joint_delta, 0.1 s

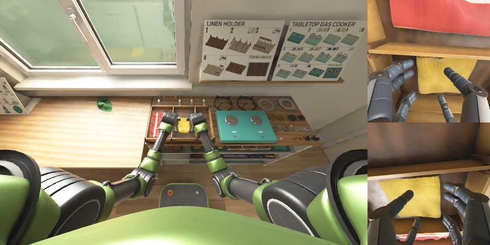R joints -19 8 92 -7 -60 -157, 561 -50 830, 0 14 -99, -100 0 0, 60, tips 0 -39 145, 12 38 146, -12 38 146. L joints -19 8 92 -6 -60 -159, 561 48 831, 0 -14 -99, 100 -3 0, 61, tips 0 40 146, 12 -38 147, -12 -38 147. Torso joints 654. Base. Head 0 58. Camera 102 0 1645, 53 0 -85, 0 -100 0

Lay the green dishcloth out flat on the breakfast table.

R500504506501490498501t500500500i500500501m500501500 L502504506502491497501i500499500m500500500 B500500500
